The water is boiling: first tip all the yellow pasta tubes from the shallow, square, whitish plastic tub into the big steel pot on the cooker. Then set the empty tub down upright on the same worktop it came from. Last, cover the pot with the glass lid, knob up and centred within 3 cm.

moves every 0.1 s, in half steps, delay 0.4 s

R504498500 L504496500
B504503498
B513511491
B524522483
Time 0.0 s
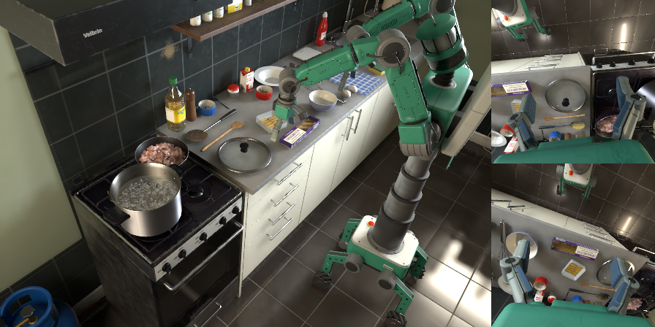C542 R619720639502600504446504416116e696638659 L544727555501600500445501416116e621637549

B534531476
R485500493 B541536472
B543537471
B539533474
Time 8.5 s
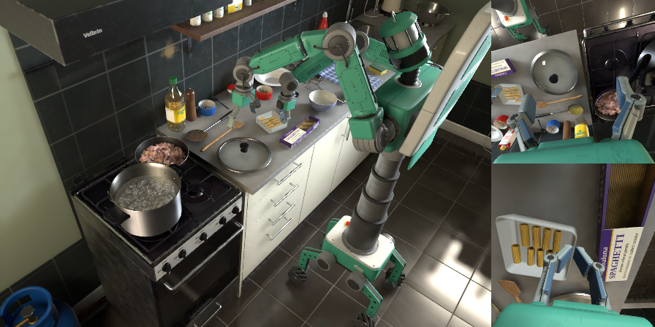C542 R558785658497600503558504418004e631693675 L506727572501600500435501424116e582637557

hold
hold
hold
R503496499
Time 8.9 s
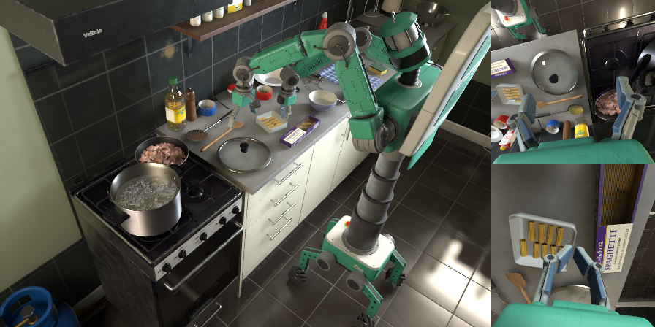C542 R558779658497600503558504418004e633689676 L506727572501600500435501424116e582637557

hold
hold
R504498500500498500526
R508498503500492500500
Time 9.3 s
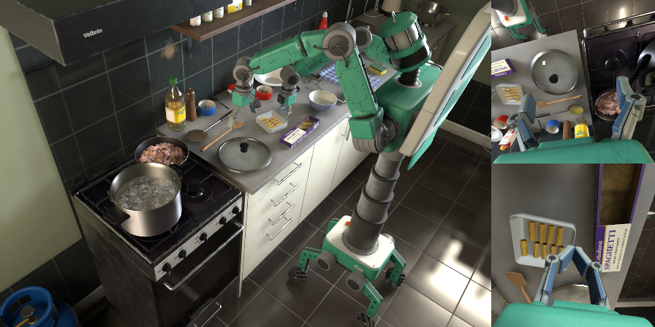C542 R558778658497600503558504418000e633689676 L506727572501600500435501424116e582637557

R510500506500486500500
R512504510500476500500
R515506514500468500500
R515508514499464502500
R514506511499464502500
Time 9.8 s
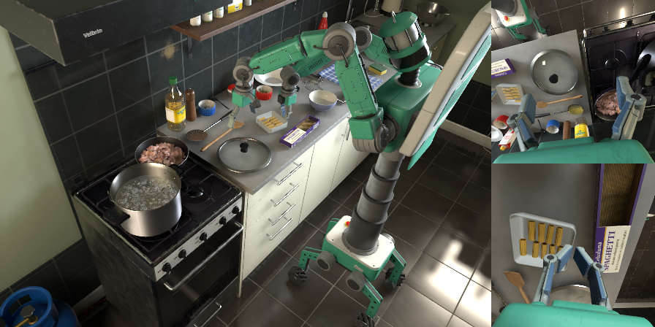C542 R559778658498600503561504421016e633689676 L506728572501600500435501424116e582637557

R512506510500464500500
R512506507500462500500
R510508506500462500500
R508506505502464501500
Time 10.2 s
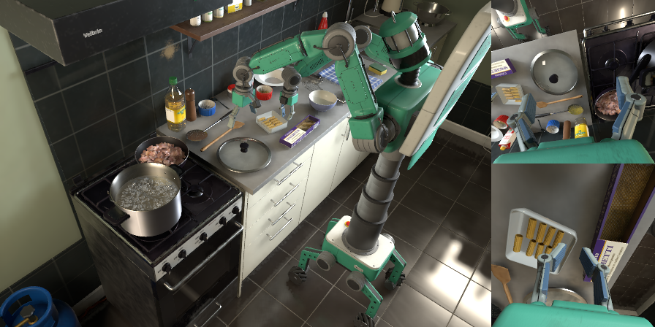C542 R561780661497600502577504436026e634690679 L506727572501600500435501424116e582637557

R508508503502464501500
R506508501500466500500
R504506500500472500500
R503502502500480500500e497522508
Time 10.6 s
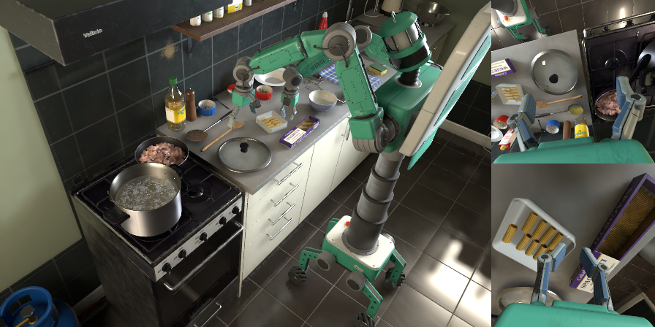C542 R562782663496600501591504460026e635691682 L506727572501600500435501424116e582637557

R504500500500488500500
hold
hold
hold
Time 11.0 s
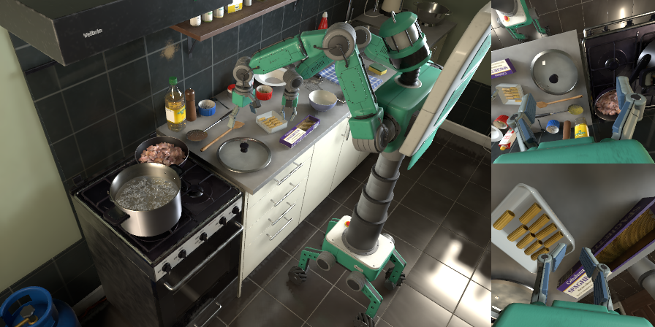C542 R563784663496600501598504481026e635693684 L506727572501600500435501424116e582637557

R502502501
R502506501
R503514502
R503516502
R503520499
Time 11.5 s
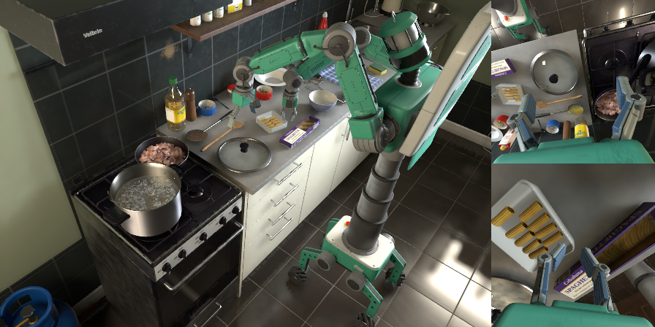C542 R563785663496600500599504485026e635694685 L506727572501600500435501424116e582637557

R503520499
R503516499
R503510499
hold
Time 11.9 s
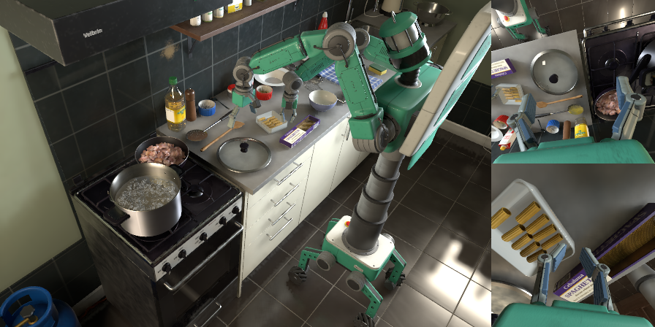C542 R563788663496600500599504484026e635696685 L506727572501600500435501424116e582637557

hold
hold
R502498501499500502474
hold
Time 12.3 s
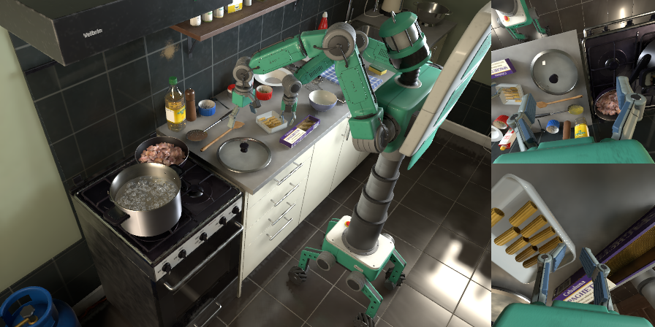C542 R562792663496600500599504484026e634699684 L506727572501600500435501424116e582637557

R504498500500500500500
hold
hold
hold
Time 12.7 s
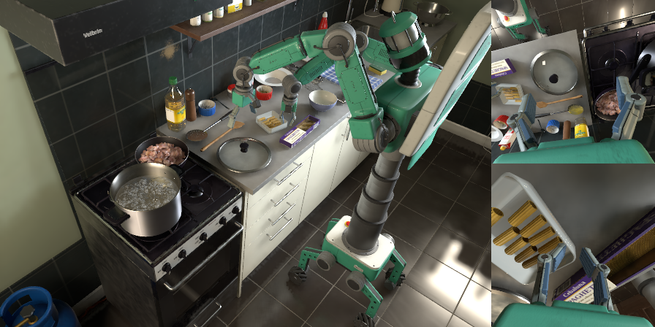C542 R562792663496600500599504484026e634699684 L506727572501600500435501424116e582637557

hold
hold
hold
hold
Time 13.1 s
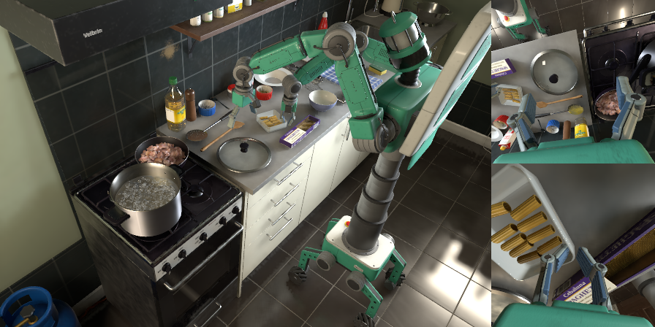C542 R562792663496600500599504484014e634699684 L506727572501600500435501424116e582637557

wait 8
R503492499
R503486499
R503478499
R504474500
R504472500
R504472500
R502472501
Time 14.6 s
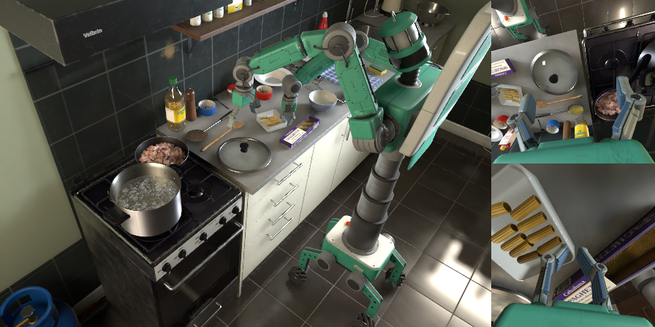C542 R562791663496600500599504484014e634698684 L506727572501600500435501424116e582637557

R502472501
R503478499
R504484500
hold
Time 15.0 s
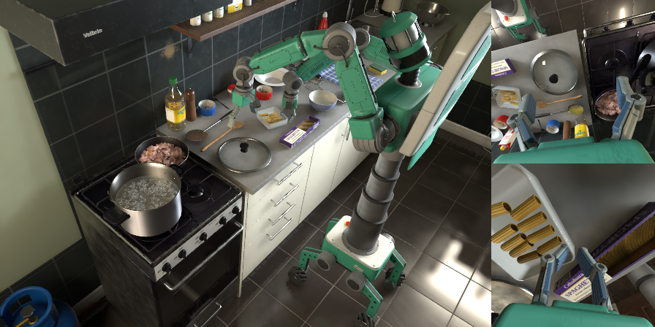C542 R563786663496600500599504484014e635695684 L506727572501600500435501424116e582637557

hold
hold
R503488499
R503480499
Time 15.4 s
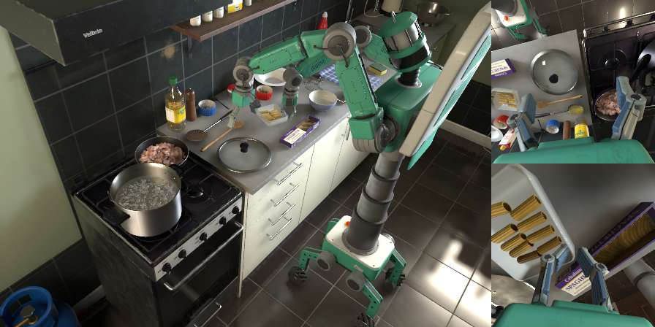C542 R562782663496600500599504484014e636692685 L506727572501600500435501424116e582637557

R504476500500504500500
R504476500500508500500
R504476500500516500500
R504476500500524500500
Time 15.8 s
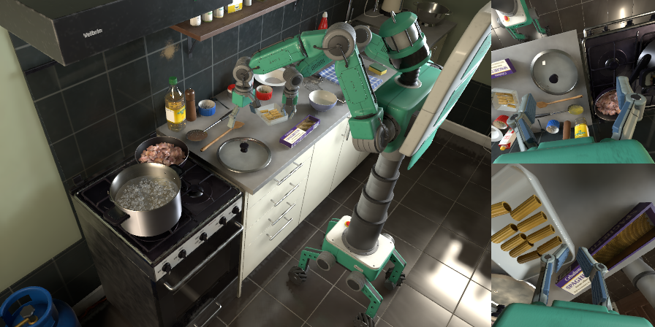C542 R562781663496600500599504484014e636692685 L506728572501600500435501424116e582637557

R504476500500530500500
R503474499502532501500e499494494
R503472499501534503500
R503472499499536502500
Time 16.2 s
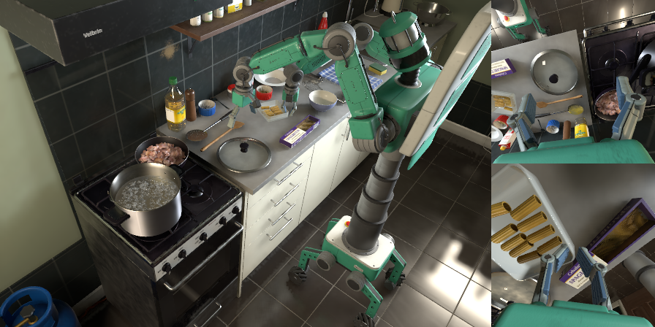C542 R562777663496600500597504476014e637689684 L506727572501600500435501424116e582637557

R502472501500536500500
R502472501500534500500
R502470501500534500500
R503470499500536500500
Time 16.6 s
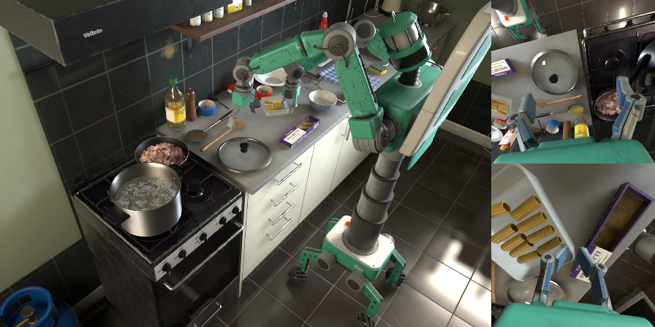C542 R563772663496600501589504454014e638685683 L506727572501600500435501424116e582637557

R501470498500536500500
R503472499500534500500
R503472499502534501500
R501472498500534500500
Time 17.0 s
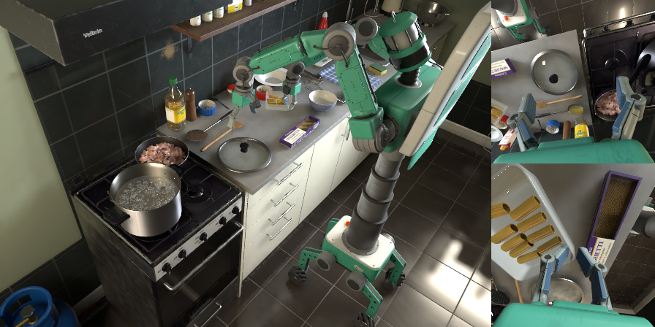C542 R562767663497600502574504433014e638681682 L506728572501600500435501424116e582637557

R501472498500536500500
R501472498500536500500
R501472498501534503500
R500470500501534503500
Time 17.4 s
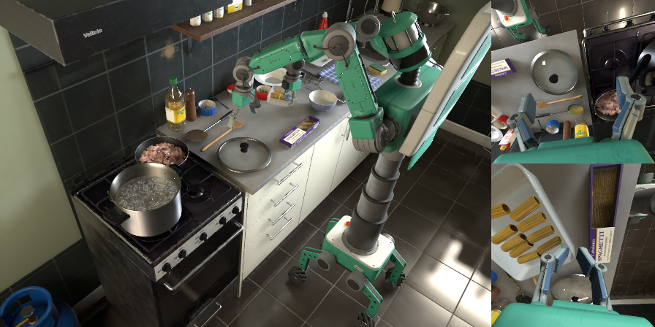C542 R562761663497600503554504416014e639677679 L506727572501600500435501424116e582637557

R500470500500534500500e498498492
R500472500500536500500
R500472500500536500500
R501472498500534500500
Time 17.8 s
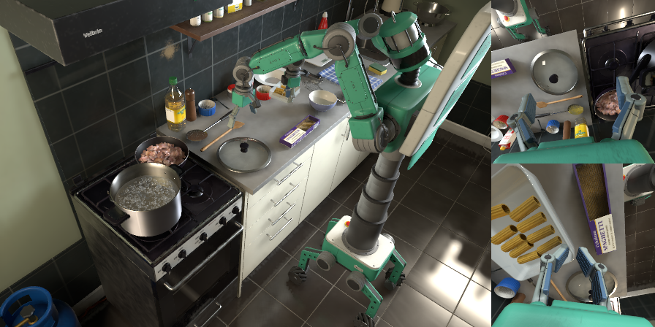C542 R562756663498600504531504405014e640674676 L506728572501600500435501424116e582637557

R501472498500534500500
R501472498500534500500
R501472498500534500500
R501472498500536500500
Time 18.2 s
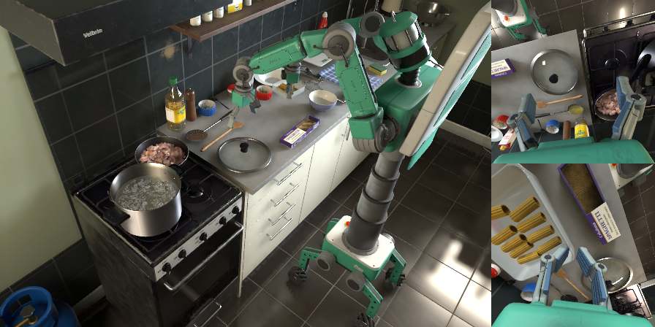C542 R561751662499600504505504400014e641671674 L506728572501600500435501424116e581637557

R501472498502536501500
R501472498500534500500
R500474500500530500500
R499478502500528500500
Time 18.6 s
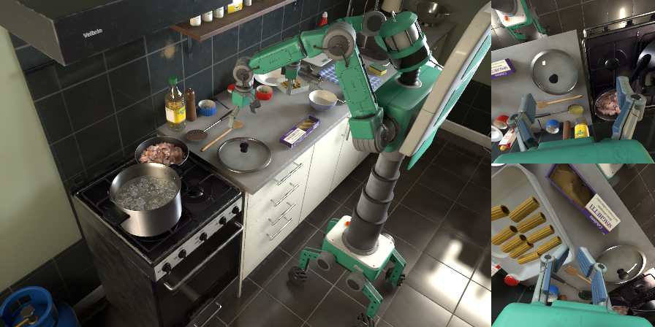C542 R561746662500600504480504402014e641668671 L506727572501600500435501424116e582637557

R500482500500524500500
R501482498500518500500
R503486499500514500500
R503488502502510501500
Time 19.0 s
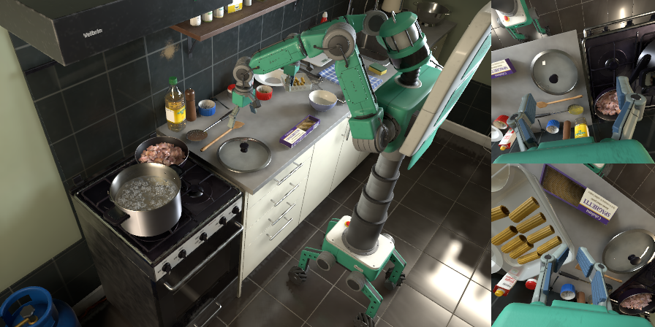C542 R560741661501600504458504409014e642666668 L506727572501600500435501424116e582637557

hold
hold
hold
hold
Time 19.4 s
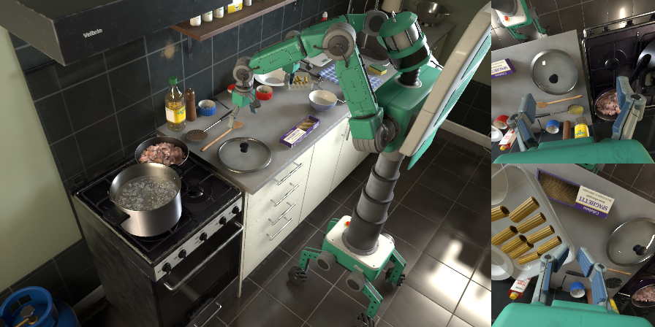C542 R559738661502600504446504416014e642665666 L506727572501600500435501424116e581637557

Re492514509
Re493518519
Re494522525
hold
Re493516512
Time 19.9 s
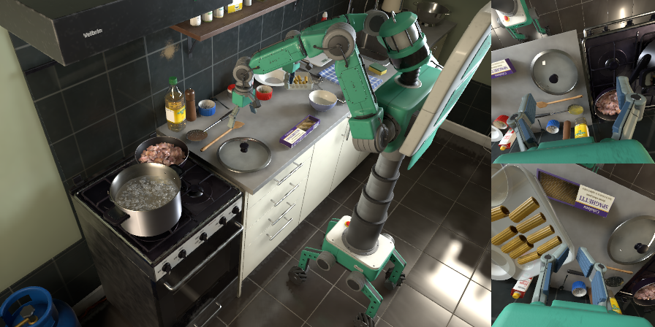C542 R559738661501600504445504416014e642665665 L506727572501600500435501424116e582637557

hold
hold
hold
B500501500
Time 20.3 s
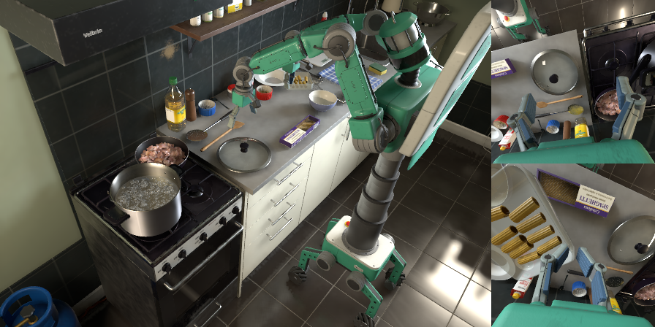C542 R559738661501600504445504416014e642667669 L506728572501600500435501424116e582637557

B500505500
B500511500
B500517500
B500524500
B500530500
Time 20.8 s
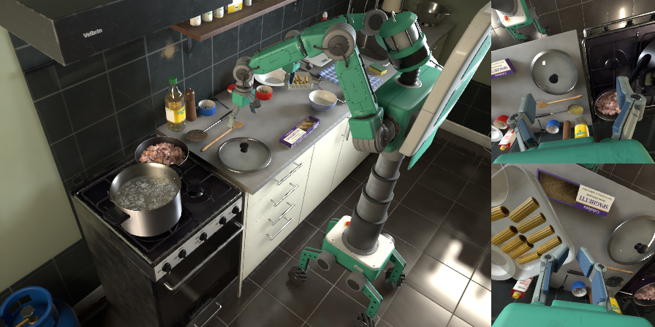C542 R559738661501600504445504416014e642667671 L506727572501600500435501424116e581637557

B500536500
B501541500
B501546500
B500550500
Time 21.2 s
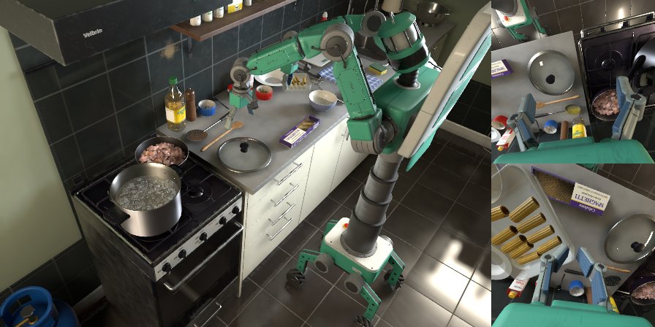C542 R556738657501600504445504416014e638667665 L503727568501600499435500424116e577637551

B500555500
B501559500
B501563500
B500567500
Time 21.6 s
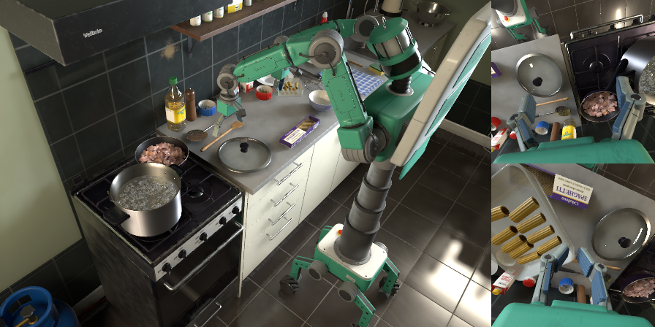C542 R544738644501600504445504416014e626667652 L491727555501600500435500424116e566637539

B500570500
B501572500
B501574500
B501575500
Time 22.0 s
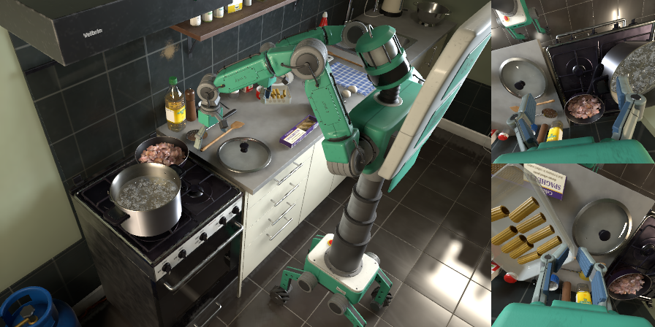C542 R529738626501600504445504416014e611667634 L476727536501600500435500424116e550637520

B500577500
B500576500
B500577500
B501576500
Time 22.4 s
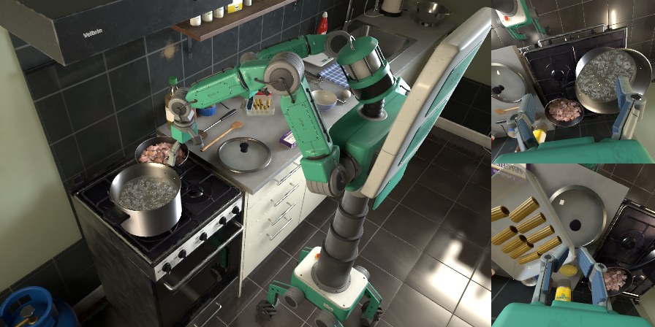C542 R509738603501600504445504416014e591667612 L456727513501600500435501424116e530637498

B501575500
B501573500
B501570500
B500568500
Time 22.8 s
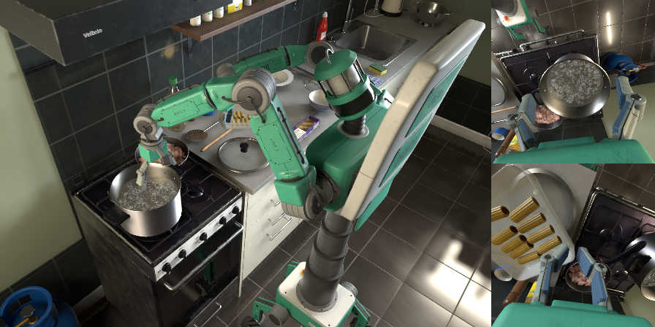C542 R488738578501600504445504416014e570667587 L435728489501600500435501424116e510637473

B500565500
B500561500
B501557500
B501553500
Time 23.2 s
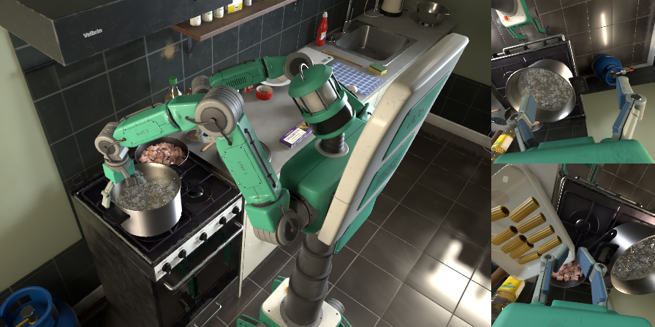C542 R467738555501600504445504416014e550667564 L414728465501600500435501424116e490637450

B501548500
B500542500
B500537500
B500532500
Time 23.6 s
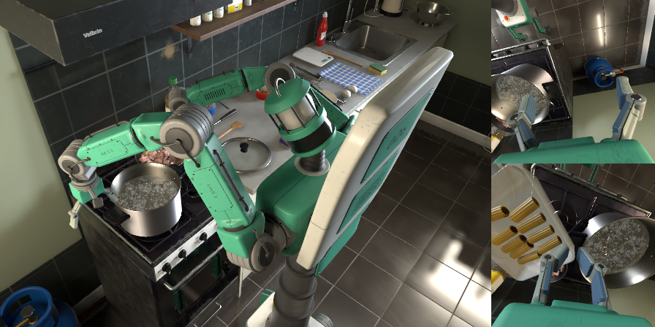C542 R450738535501600504445504416014e534667545 L397728446501600500435501424116e473637431

B500526500
B500520500
B500514500
B500507500
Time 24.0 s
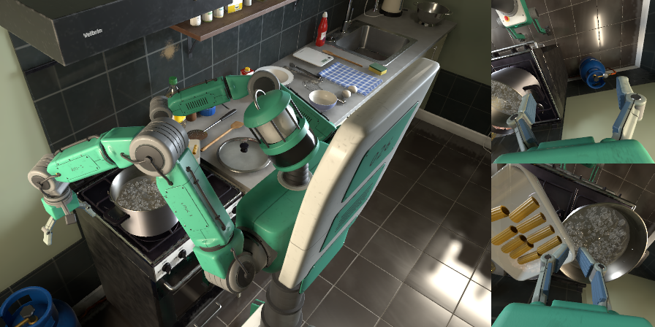C542 R438738521501600504445504416014e522667531 L385728432501600500435501424116e461637417

hold
hold
hold
hold
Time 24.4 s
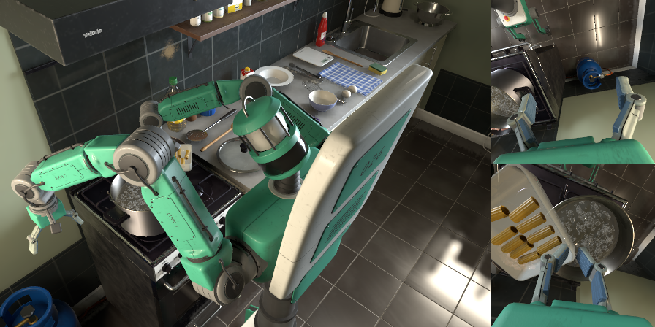C542 R432738514501600504445504416014e516667525 L379728425501600500435501424116e456637410

hold
hold
R497496493500500500500
R492496490497502501500
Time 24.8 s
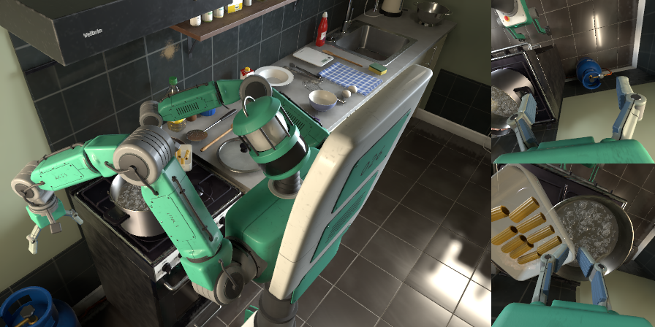C542 R433738515501600504445504416014e516666524 L380727426501600500435500424116e455637410

R485498486496502502500 L504496500
R480498483494500506500
R472494477492500509500
R466490472489500510500
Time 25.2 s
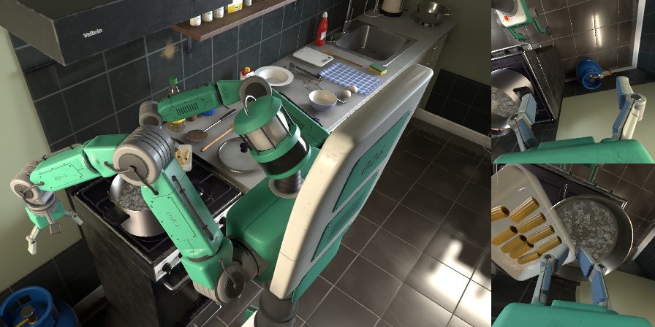C542 R432738514501600504445504416014e515667523 L379727425501600500435501424116e455637410

R465490469486500510500
R464488470484500514500
R464486470483500515500
R465484469482500517500
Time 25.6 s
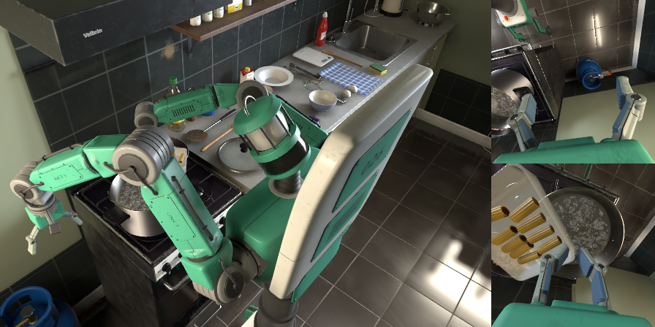C542 R427737510498600500445498417014e513670522 L379727425501600500435501424116e455637410

R469484471482500517500
R469484474482500517500
R473480476482500517500
R475478475480500516500
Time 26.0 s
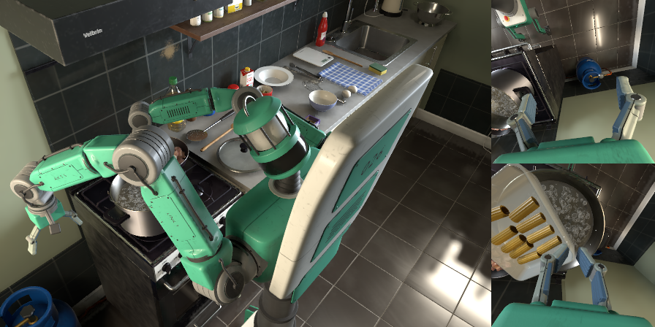C542 R419736504490599489445485418014e510675521 L379728425501600500435501424116e455637410

R479474477480500516500
R481472478482500517500
R484468480483500515500
R488470481482500514500
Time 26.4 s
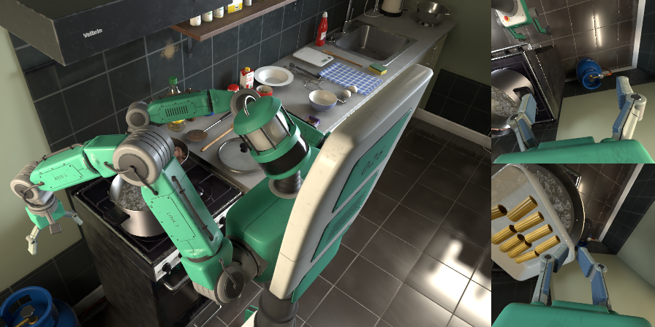C542 R412733499478595476448468421014e508678522 L380727425501600500435501424116e455637410

R491474487484500514500
R497478493485500512500
R499482497489500510500
R503488499493500507500
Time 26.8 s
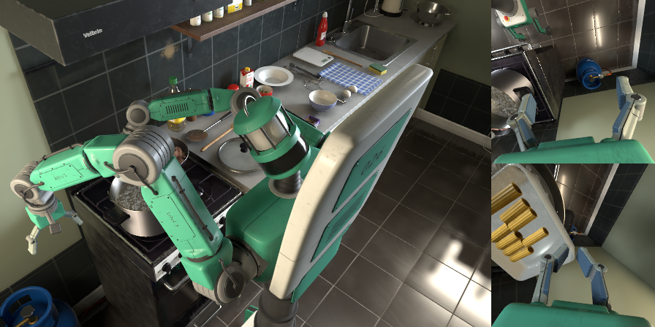C542 R407728494468588464453452426014e509679525 L380727425501600500435501424116e455637410

hold
hold
hold
R507496500497500501500
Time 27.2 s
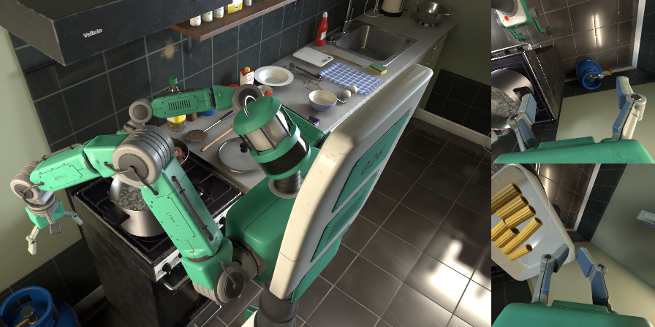C542 R405724493461580455457441431014e510679529 L380727425501600500435501424116e455637410

R509494501493500503500
R508492503492500505500e503516518
R505490503491500506500
R503490502489500510500
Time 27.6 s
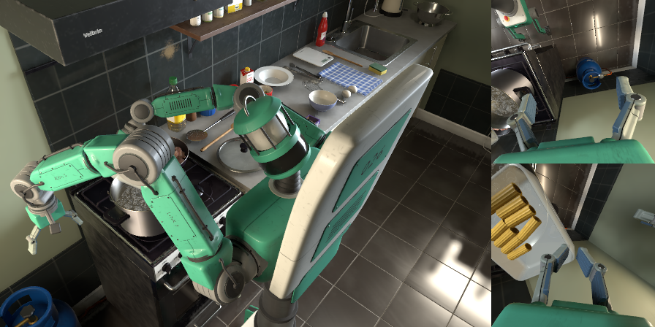C542 R405724493459579454458440432014e511679530 L380727425501600500435501424116e455637410

R503488502488500511500
R503486502486500510500
R502486504485500512500
R505488503485500512500
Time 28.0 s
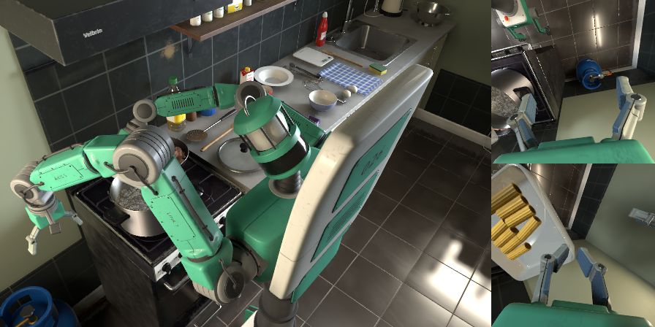C542 R406724493457576451460435435014e512680534 L380727425501600500435501424116e455637410

R504488505487500513500
R505490503485500512500
R507490504485500512500
R507490507486500510500
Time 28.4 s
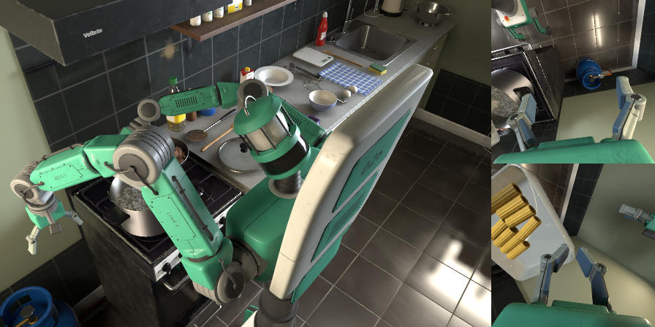C542 R405722494452567444465426442014e514682540 L380727425501600500435501424116e455637410

R508490505486500510500
R509492508487500513500
R514494508487500513500
R515494514485500512500
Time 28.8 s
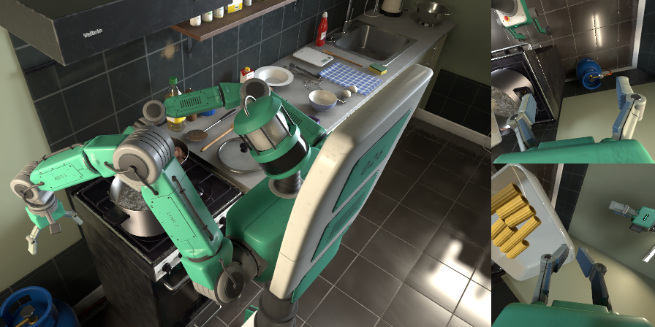C542 R406721495446556438472418450014e516686546 L380727425501600500435501424116e455637410

R515494514485500512500
R517492515485500512500
R518492513485500512500
R519492514485500512500
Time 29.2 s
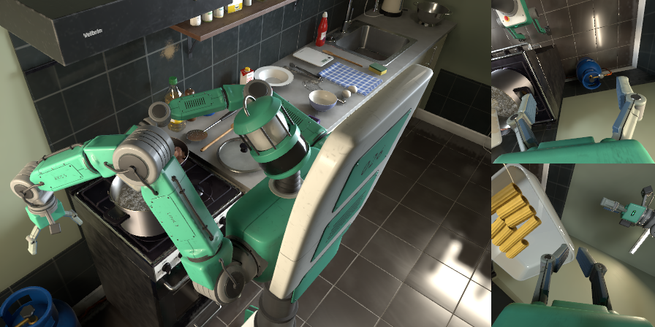C542 R407720497442546433479412458014e519691553 L379727425501600500435501424116e455637410

R519494514486500510500
R518492516488500511500
R517492515487500513500
R518494513485498512500
